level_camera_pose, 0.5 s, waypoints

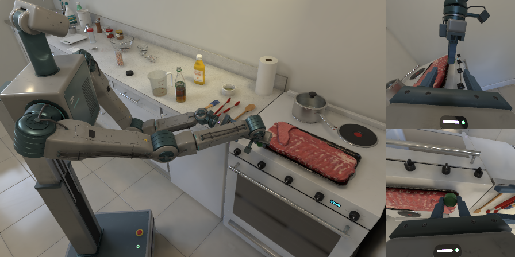R 286 828 894, 30 84 45, -86 4 51, 30. L 197 822 957, 82 8 -56, -51 54 -67, 64. Camera 1854, -2 64 77, 100 3 0
R571707474530584545414504551030 L549705489582508444449554433064

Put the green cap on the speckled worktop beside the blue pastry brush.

R571707474531584545414504552001 L556706484579514441444554437064
